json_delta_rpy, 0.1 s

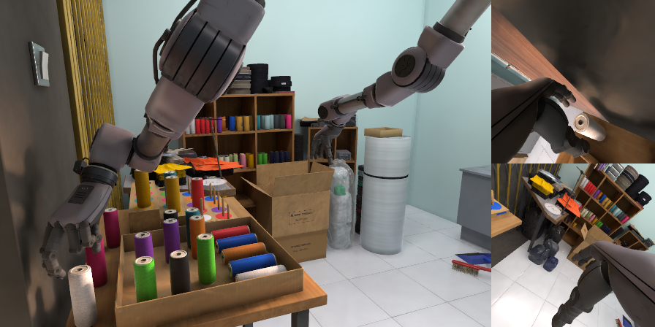R 624 -129 184, 0 0 -100, 100 0 0, 96, tips 15 -12 123, 26 105 124, 5 106 125, -16 106 122, -40 102 103. L 199 636 136, 0 0 -100, 80 -60 0, 75, tips 15 -2 124, 25 -91 125, 5 -92 125, -11 -40 66, -27 -38 59. Base. Camera -416 502 420, 93 -30 -20, -31 -95 -2

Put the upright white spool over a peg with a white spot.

{"left": {"position": {"x": 0.9, "y": 0.3, "z": -11.0}, "grip": 0.72, "thumb": {"thumb_x": -0.2, "thumb_y": -5.2, "thumb_z": 0.0}, "index": {"index_x": -0.1, "index_y": 4.2, "index_z": 0.0}, "middle": {"middle_x": 0.0, "middle_y": 3.2, "middle_z": 0.0}}}
